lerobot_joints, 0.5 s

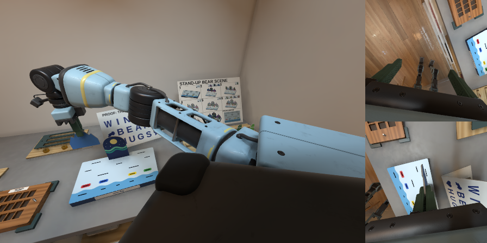R joints 111 21 -74 41 79 -101 -26, 661 -278 200, 0 1 -100, 70 -71 -1, 2. L joints 120 24 -69 87 -82 115 -114, 494 125 331, 0 0 -100, 0 -100 0, 110. Torso joints 460. Base. Head -63 34. Camera 119 -79 536, 37 -74 -56, -89 -45 0
{"right_j1.pos": 110.9, "right_j2.pos": 21.4, "right_j3.pos": -74.0, "right_j4.pos": 40.7, "right_j5.pos": 78.6, "right_j6.pos": -101.4, "right_j7.pos": -26.2, "right_grip.pos": 2, "left_j1.pos": 119.9, "left_j2.pos": 24.4, "left_j3.pos": -69.3, "left_j4.pos": 86.5, "left_j5.pos": -81.5, "left_j6.pos": 115.1, "left_j7.pos": -114.3, "left_grip.pos": 100, "t1.pos": 460.2, "forward.pos": 0.0, "left.pos": 0.0, "turn_left.pos": 0.0, "pan.pos": -63.4, "tilt.pos": 34.0}

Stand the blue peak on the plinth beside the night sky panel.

{"right_j1.pos": 104.6, "right_j2.pos": 22.7, "right_j3.pos": -76.5, "right_j4.pos": 43.3, "right_j5.pos": 78.9, "right_j6.pos": -94.0, "right_j7.pos": -24.8, "right_grip.pos": 0, "left_j1.pos": 119.9, "left_j2.pos": 24.4, "left_j3.pos": -69.2, "left_j4.pos": 86.6, "left_j5.pos": -81.5, "left_j6.pos": 115.1, "left_j7.pos": -114.3, "left_grip.pos": 100, "t1.pos": 460.0, "forward.pos": 0.0, "left.pos": 0.0, "turn_left.pos": 0.0, "pan.pos": -63.4, "tilt.pos": 34.0}
